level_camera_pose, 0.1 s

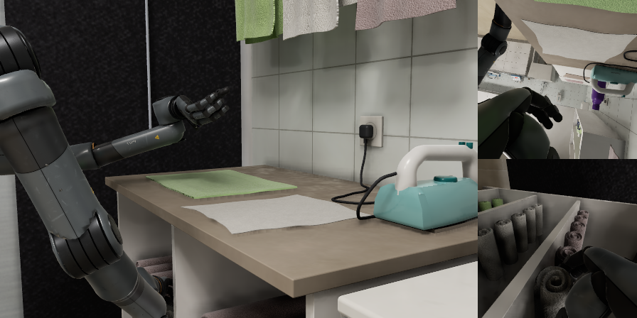R -143 507 1162, 75 53 40, -47 0 88, 61, tips 17 8 123, 27 85 125, 6 86 125, -16 85 121. L -41 -29 1173, 83 -46 -33, 8 -49 87, 60, tips 17 -8 124, 27 -85 125, 6 -86 125, -16 -85 121. Camera 1072, 0 10 99, 100 1 0
R464627541575553540453500588061t500500500i500500500m500500500r500500500 L490493543583454467508451587060t500500500i500500500m500500500r500500500

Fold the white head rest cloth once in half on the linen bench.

R463626540575553540453500588061 L490493543583454467508451587061
